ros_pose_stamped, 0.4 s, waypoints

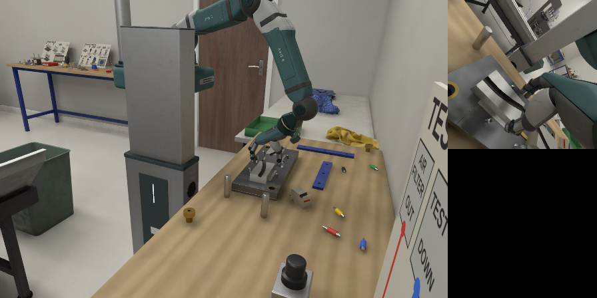R -37 -394 72, 21 0 -98, -4 100 -1, 69, tips 15 5 125, 22 89 126, 4 88 126. Base. Camera -988 -669 490, 85 39 -36, 43 -90 4
pose: {position: {x: -0.0373, y: -0.3938, z: 0.0717}, orientation: {x: -0.022, y: 0.994, z: -0.001, w: 0.108}}
gripper: {position: 0.0685}
thumb: {thumb_x: 0.0152, thumb_y: 0.0049, thumb_z: 0.1247}
index: {index_x: 0.0216, index_y: 0.0886, index_z: 0.1257}
middle: {middle_x: 0.0042, middle_y: 0.0882, middle_z: 0.1257}
base: {forward: 0.0000, left: 0.0000, turn_left: 0.000}

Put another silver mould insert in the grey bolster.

pose: {position: {x: -0.0373, y: -0.3936, z: 0.1351}, orientation: {x: -0.022, y: 0.994, z: 0.000, w: 0.109}}
gripper: {position: 0.0822}
thumb: {thumb_x: 0.0151, thumb_y: -0.0021, thumb_z: 0.1246}
index: {index_x: 0.0206, index_y: 0.0950, index_z: 0.1257}
middle: {middle_x: 0.0042, middle_y: 0.0958, middle_z: 0.1257}
base: {forward: 0.0001, left: 0.0000, turn_left: 0.000}
